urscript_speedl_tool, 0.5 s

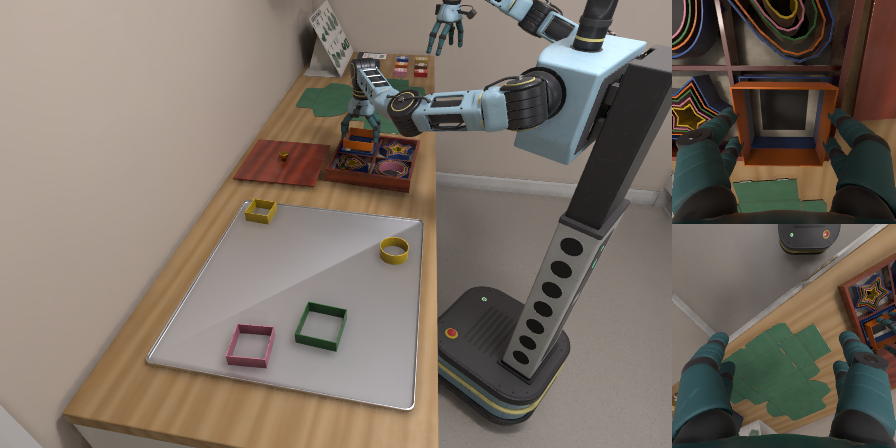R 369 428 1494, 0 100 0, -71 0 -70, 112, tips 19 -66 131, 19 66 131, -19 66 131, -19 -66 131. L 80 661 1304, 0 100 0, -96 0 27, 93, tips 19 54 132, 19 -55 132, -19 -55 132, -19 54 132. Base. Camera 1589, 0 63 78, 100 0 0

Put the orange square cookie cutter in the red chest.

speedl(in_tool([0.000, 0.000, 0.000, 0.00, 0.00, 0.00]), a=5) # right
rq_move(0) # right
set_thumb([0.000, 0.000, 0.000]) # right
set_index([0.000, 0.000, 0.000]) # right
set_middle([0.000, 0.000, 0.000]) # right
set_ring([0.000, 0.000, 0.000]) # right
speedl(in_tool([0.002, 0.001, 0.022, 0.00, 0.00, 0.00]), a=5) # left
rq_move(77) # left
set_thumb([0.000, 0.000, 0.000]) # left
set_index([0.000, 0.000, 0.000]) # left
set_middle([0.000, 0.000, 0.000]) # left
set_ring([0.000, 0.000, 0.000]) # left
set_base([0.000, 0.000, 0.000])
